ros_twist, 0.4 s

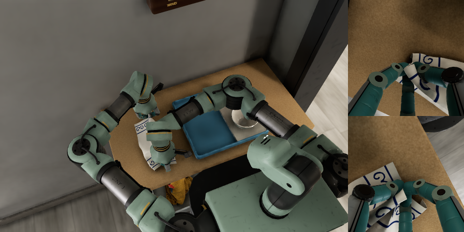R 354 177 18, -4 0 -100, -45 89 2, 0, tips 0 -11 145, 5 1 142, -5 2 143. L 574 181 55, 16 0 -99, -54 -84 -9, 2, tips 0 16 146, 5 2 148, -4 2 148. Base. Camera -74 246 1006, 53 -15 -84, -35 -94 -5

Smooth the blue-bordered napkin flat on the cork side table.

right_twist: {linear: {x: -0.004, y: -0.005, z: 0.002}, angular: {x: 0.00, y: 0.00, z: 0.00}}
right_gripper: {position: 0.000}
right_thumb: {thumb_x: 0.000, thumb_y: -0.057, thumb_z: 0.040}
right_index: {index_x: 0.067, index_y: 0.037, index_z: 0.061}
right_middle: {middle_x: -0.067, middle_y: 0.040, middle_z: 0.063}
left_twist: {linear: {x: 0.002, y: -0.002, z: 0.014}, angular: {x: 0.00, y: 0.00, z: 0.00}}
left_gripper: {position: 0.015}
left_thumb: {thumb_x: 0.000, thumb_y: 0.000, thumb_z: 0.000}
left_index: {index_x: 0.000, index_y: 0.000, index_z: 0.000}
left_middle: {middle_x: 0.000, middle_y: 0.000, middle_z: 0.000}
cmd_vel: {linear: {x: 0.000, y: 0.000}, angular: {z: 0.000}}
